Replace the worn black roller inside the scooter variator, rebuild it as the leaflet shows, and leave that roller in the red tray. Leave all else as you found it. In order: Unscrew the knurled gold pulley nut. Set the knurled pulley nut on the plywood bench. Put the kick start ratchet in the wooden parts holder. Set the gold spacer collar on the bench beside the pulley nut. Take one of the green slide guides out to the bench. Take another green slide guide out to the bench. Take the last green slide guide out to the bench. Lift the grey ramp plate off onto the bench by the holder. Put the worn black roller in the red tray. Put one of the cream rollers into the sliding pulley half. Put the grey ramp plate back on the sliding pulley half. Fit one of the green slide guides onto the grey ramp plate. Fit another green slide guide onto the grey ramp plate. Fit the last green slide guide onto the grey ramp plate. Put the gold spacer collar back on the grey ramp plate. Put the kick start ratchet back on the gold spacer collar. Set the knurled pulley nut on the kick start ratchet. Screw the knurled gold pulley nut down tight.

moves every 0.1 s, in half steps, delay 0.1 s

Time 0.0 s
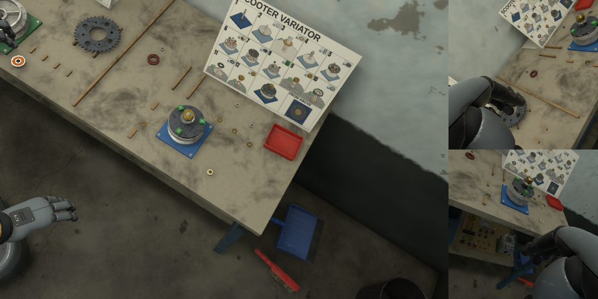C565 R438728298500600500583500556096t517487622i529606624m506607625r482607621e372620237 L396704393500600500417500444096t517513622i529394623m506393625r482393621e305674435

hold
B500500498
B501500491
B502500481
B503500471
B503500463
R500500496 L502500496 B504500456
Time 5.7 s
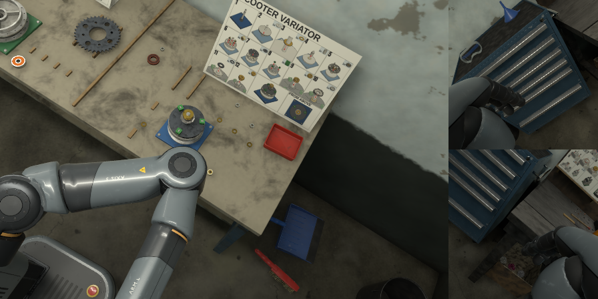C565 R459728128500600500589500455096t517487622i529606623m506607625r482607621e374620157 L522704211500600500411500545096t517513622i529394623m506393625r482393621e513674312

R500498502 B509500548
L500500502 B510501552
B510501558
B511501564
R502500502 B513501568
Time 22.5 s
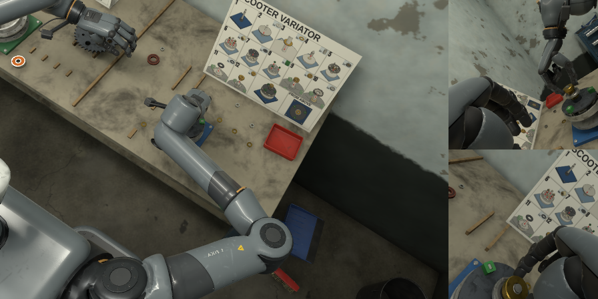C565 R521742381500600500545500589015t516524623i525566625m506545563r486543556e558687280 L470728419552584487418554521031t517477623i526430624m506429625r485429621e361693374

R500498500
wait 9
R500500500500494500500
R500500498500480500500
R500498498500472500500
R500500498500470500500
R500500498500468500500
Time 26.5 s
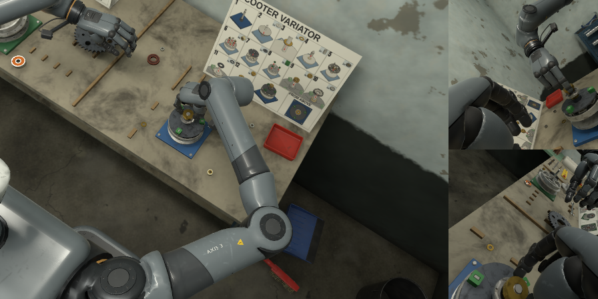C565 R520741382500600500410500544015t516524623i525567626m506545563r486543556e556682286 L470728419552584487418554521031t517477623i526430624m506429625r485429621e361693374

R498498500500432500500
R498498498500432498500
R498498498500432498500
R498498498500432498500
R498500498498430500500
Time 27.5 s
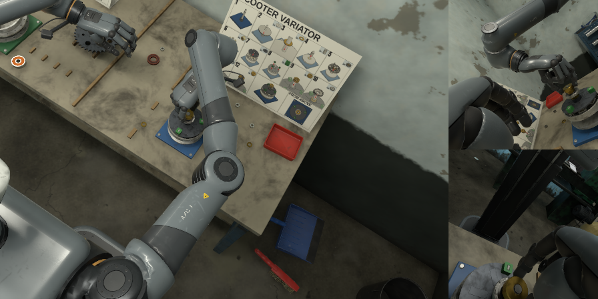C565 R519741382500600500432500427015t516524623i525566625m506545563r486543556e533684315 L470728419552584487418554521031t517477623i526430624m506429625r485429621e361693374

R500498498500448500500
R500500498500450498500
R500500498500452498500
R500498498500454498500
R500498498500458500500 L500500500
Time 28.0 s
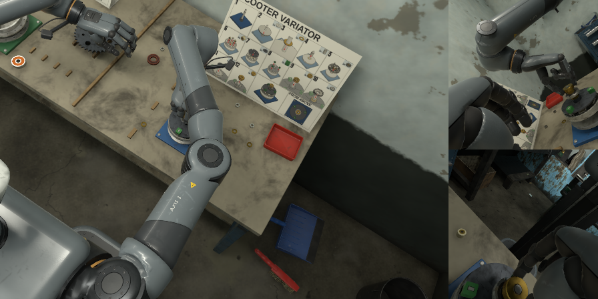C565 R518741381500600500472500404015t516524623i525566625m506545563r486543556e526681320 L470728419552584487418554521031t517477623i526430624m506429625r485429621e361693374

R500498498500474500500
hold
hold
R500500500500500500500
R500498500
hold
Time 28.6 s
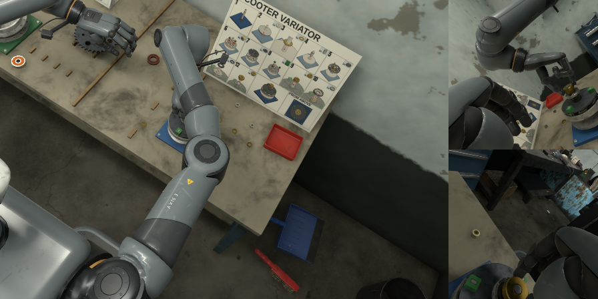C565 R518741381500600500488500401015t516524623i525566625m506545563r486543556e525679320 L470728419552584487418554521031t517477623i526430624m506429625r485429621e361693374

R500498498e502488500
R500496498
hold
R500500500
hold
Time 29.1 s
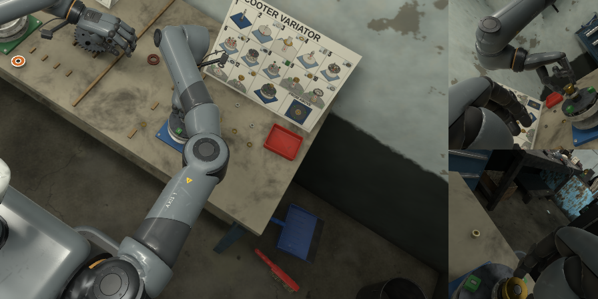C565 R518741381500600500488500401015t516524623i525566625m506545563r486543556e525677321 L470728419552584487418554521031t517477623i526430624m506429625r485429621e361693374

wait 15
Rt501507499i499492498
Rt500502500i500498500
Rt500499500i500501500
Rt500499500i500501500
Rt500498500i500502500
Rt500498500i500502500
Rt500497500i500503500
Rt500498500i500504500m500499503r500499503
Rt501501500i500503499m500499507r500499505
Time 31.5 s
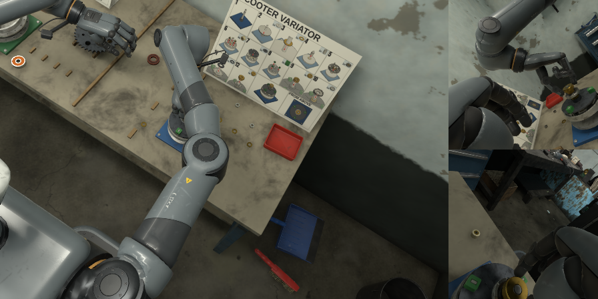C565 R518741381500600500488500401021t516520624i526570626m506545563r486543556e525677321 L470728419552584487418554521031t517477623i526430624m506429625r485429621e361693374

Ri500501499m500498507r500499505
Rm500500507r500499505
Rm500500505r500499505
Rr500499504
Rm500500502r500499503
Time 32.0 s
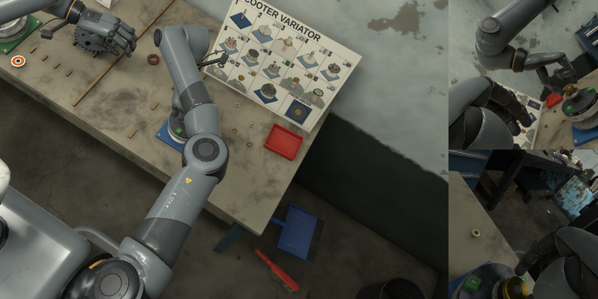C565 R518741381500600500488500401020t516521624i526572625m506544573r487541564e525677321 L470728419552584487418554521031t517477623i526430624m506429625r485429621e361693374

hold
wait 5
R500500500500508500500
R502500500500532500500
R502500500500552500500
R504500498500560500500
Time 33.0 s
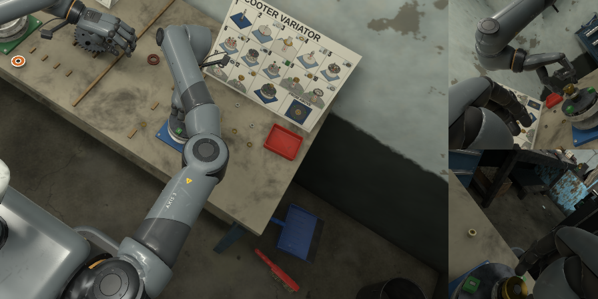C565 R518741381500600500478500402020t516521624i526572625m506543575r487540566e525678320 L470728419552584487418554521031t517477623i526430624m506429625r485429621e361693374

R504500498500562500500
R506500498500562500500
R504500498500562502500
R502500498500560502500
R500498500502560500500
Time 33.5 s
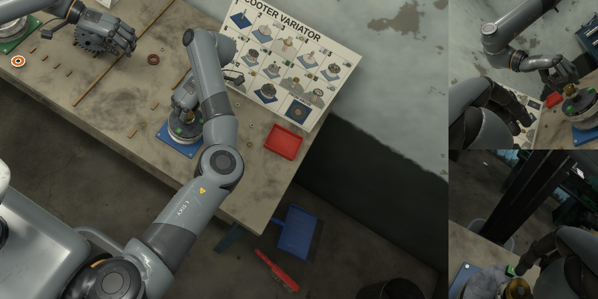C565 R520741381500600500428500431020t516521624i526572625m506543575r487540566e534680315 L470728419552584487418554521031t517477623i526430624m506429625r485429621e361693374

R500498500502562500500
R502498498500562502500
R502500498500562502500
R500500500502562500500
R500500500500562500500
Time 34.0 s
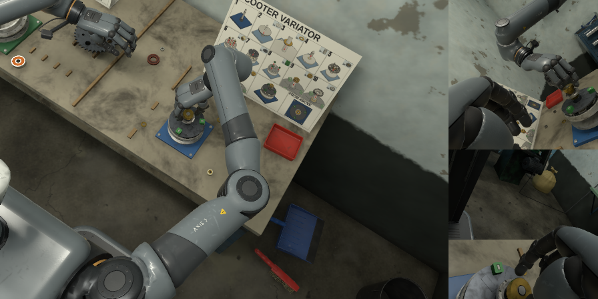C565 R520741381500600500402500481020t517521624i526572625m506543575r487540566e546681303 L470728419552584487418554521031t517477623i526430624m506429625r485429621e361693374

R500500500500560500500
R500500500502560500500
R500502498502562500500
R500500498500562502500
R500500500500562500500
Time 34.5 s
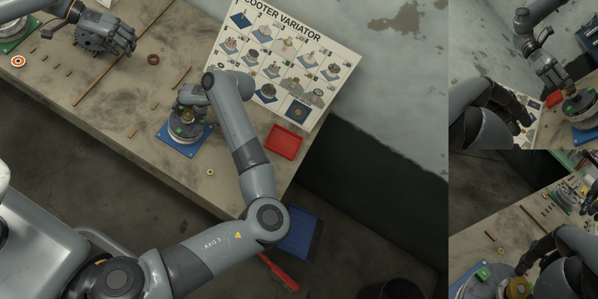C565 R520741381501600500408501538020t517521624i526572625m506543575r487540566e556679288 L470728419552584487418554521031t517477623i526430624m506429625r485429621e361693374

R500500500502562500500
R498498500502560500500
R498500500500560500500
R498500500500556500500
R498500500502552500500
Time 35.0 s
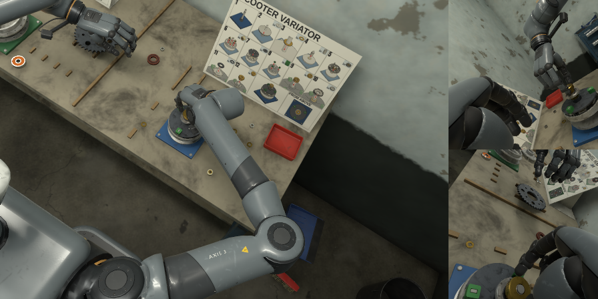C565 R520741381501600500443501582020t517521624i526572625m506543575r487540566e560674279 L470728419552584487418554521031t517477623i526430624m506429625r485429621e361693374

R500500500502552500500
R500502500500554500500
R500500500500558500500
R500498502500560500500
R500500502502546500500
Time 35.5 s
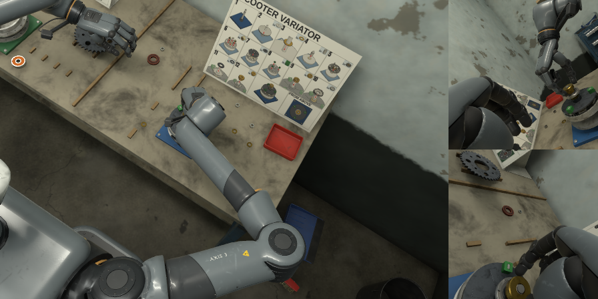C565 R520741381500600500491501600020t517521624i526572625m506543575r487540566e560677276 L470728419552584487418554521031t517477623i526430624m506429625r485429621e361693374

R500500500502522500500
R500500500500506500500
hold
hold
hold
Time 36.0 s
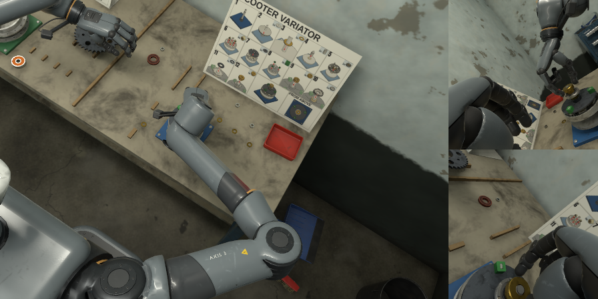C565 R520741381500600500512500599020t517521624i526572625m506543575r487540566e560679277 L470728419552584487418554521031t517477623i526430624m506429625r485429621e361693374

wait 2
R496498500t500505500i499495500
hold
R500500500t500505500
Rt500499500i499495500
Rt501502499i500498499
Rt501506498i500494498m500500499r500500499
Rt501508498i500493498m500500497r500500497
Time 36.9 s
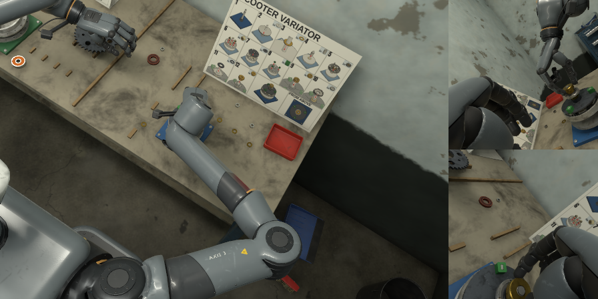C565 R519741381500600500512500599015t517523624i525567625m506543575r487540566e560679277 L470728419552584487418554521031t517477623i526430624m506429625r485429621e361693374

R502500498t500505499i500496499
Rm500500497r500500497
Rm500500497r500500497
Rt501506499i500495499m500500497
R500500500t501505499m500500497r500501498
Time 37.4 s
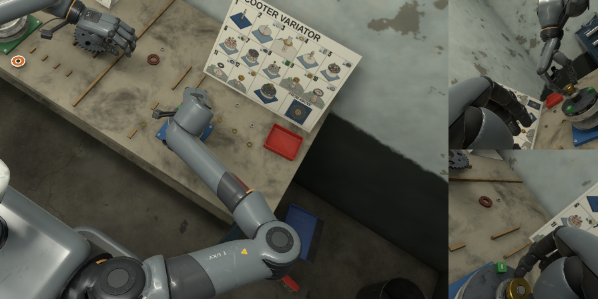C565 R520741381500600500512500599014t517524623i525567625m506544570r487540562e560679277 L470728419552584487418554521031t517477623i526430624m506429625r485429621e361693374

Rt501506499m500500497r500501498
Rt500505499
Ri500496499
hold
hold
Rm500500501
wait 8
R502500500500488500500
R502500500500466500500
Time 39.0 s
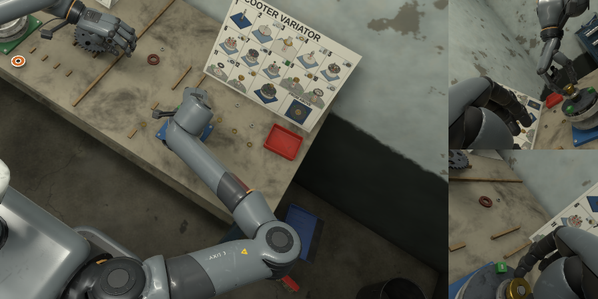C565 R519741381500600500511500599014t517525623i525567625m506544568r487541559e560680277 L470728419552584487418554521031t517477623i526430624m506429625r485429621e361693374

R500500498500450500500r500500501
R500500498500444500500t500507499i499494499m500501499r500501500
R502500500500450500500i499493498m500501498r500501499
R500498500500458500500t500508499i499492498r500501498
R500500500500462500500t500509499i499491498m500500497r500501498
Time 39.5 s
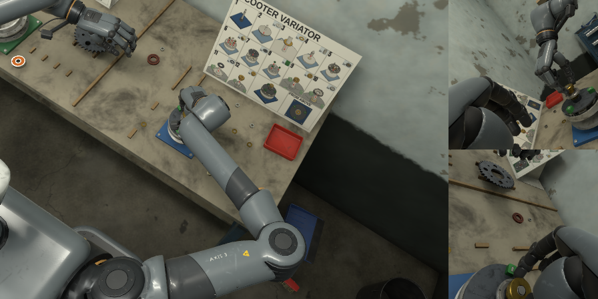C565 R520741381500600500468500595014t517525623i525566625m506545566r487542559e560675276 L470728419552584487418554521031t517477623i526430624m506429625r485429621e361693374

R502500500500462500500t500510498
R500500498500462502500r500500499
R500500500500464500500r500500499
R500500500500456500500t501509498i499490497
R500500500498446500500
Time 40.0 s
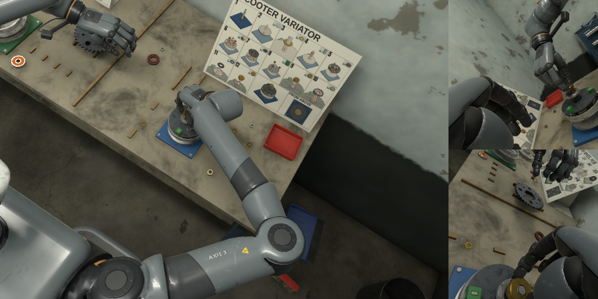C565 R520741381501600501438500578013t516526623i525566625m506544564r486543557e560674279 L470728419552584487418554521031t517477623i526430624m506429625r485429621e361693374

R500500500498442500500
R500500500500440500500
R500500500500436500500
R500500500500434500500
R502500500498432500500
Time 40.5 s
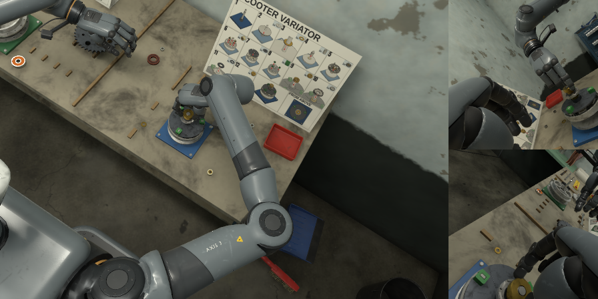C565 R520741381501600501406500533013t517525623i525566625m506544564r486543557e556680288 L470728419552584487418554521031t517477623i526430624m506429625r485429621e361693374

R500498500498432500500
R500500500498432500500
R500500500500430500500
R500500500500430500500
R500500500498428498500
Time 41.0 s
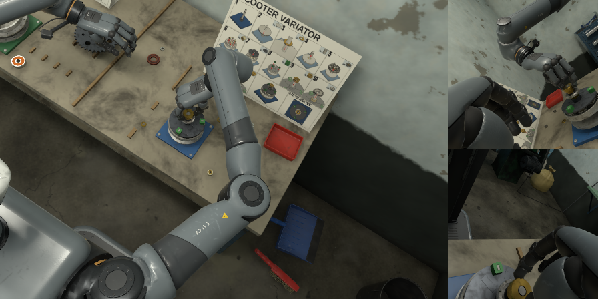C565 R520741381499600501404500471013t516525623i525566625m506544564r486543557e546683303 L470728419552584487418554521031t517477623i526430624m506429625r485429621e361693374

R500500500498428498500
R498498500498434498500
R498500500500440498500
R498500500500442500500
R498498500498448500500
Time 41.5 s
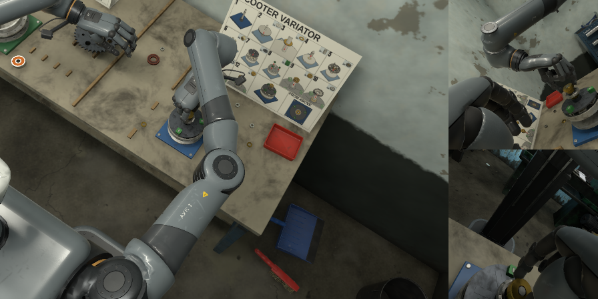C565 R520741381499600501438500421013t517525623i525566624m506544564r486543557e533683315 L470728419552584487418554521031t517477623i526430624m506429625r485429621e361693374

R498500500498468498500
hold
hold
R500500498
Rt501511498i500492498
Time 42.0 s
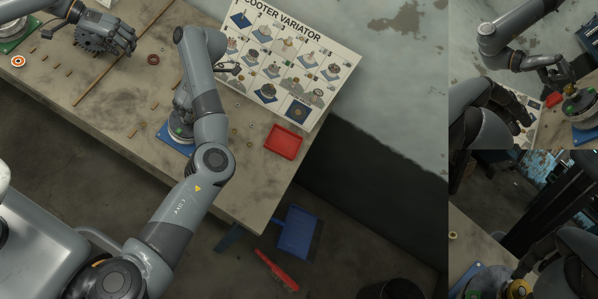C565 R520741381500600500454500411013t517525623i525565624m506544564r486543557e528683318 L470728419552584487418554521031t517477623i526430624m506429625r485429621e361693374

R500498500
hold
R500496498
Re502490500
R500500500e498500500
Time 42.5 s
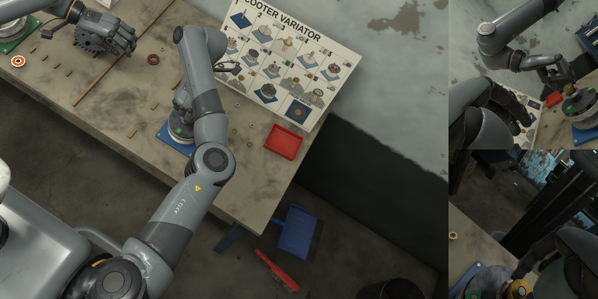C565 R520741381500600500454500411013t517525624i525566625m506544564r486543557e528683318 L470728419552584487418554521031t517477623i526430624m506429625r485429621e361693374

Re498504500
R498498498
hold
hold
hold
